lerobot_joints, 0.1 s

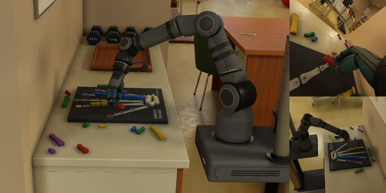R joints 54 27 33 95 30 62 -101, 482 -90 60, 4 5 -100, 48 88 7, 11, tips 13 27 105, 18 50 105, 3 50 106. Torso joints 512. Base. Camera 466 1422 658, -6 -93 -35, -100 5 4
{"j1.pos": 54.4, "j2.pos": 26.9, "j3.pos": 33.0, "j4.pos": 95.1, "j5.pos": 30.3, "j6.pos": 61.8, "j7.pos": -100.9, "grip.pos": 13, "thumb_x.pos": 13.1, "thumb_y.pos": 26.9, "thumb_z.pos": 105.0, "index_x.pos": 17.6, "index_y.pos": 50.2, "index_z.pos": 105.5, "middle_x.pos": 3.3, "middle_y.pos": 50.0, "middle_z.pos": 105.9, "t1.pos": 511.7, "forward.pos": 0.0, "left.pos": 0.0, "turn_left.pos": 0.0}

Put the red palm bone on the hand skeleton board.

{"j1.pos": 54.8, "j2.pos": 30.3, "j3.pos": 33.1, "j4.pos": 90.4, "j5.pos": 25.8, "j6.pos": 71.5, "j7.pos": -107.9, "grip.pos": 0, "thumb_x.pos": 13.8, "thumb_y.pos": 37.6, "thumb_z.pos": 102.1, "index_x.pos": 17.3, "index_y.pos": 45.2, "index_z.pos": 103.9, "middle_x.pos": 4.0, "middle_y.pos": 45.3, "middle_z.pos": 104.3, "t1.pos": 511.7, "forward.pos": 0.3, "left.pos": 0.2, "turn_left.pos": 0.0}
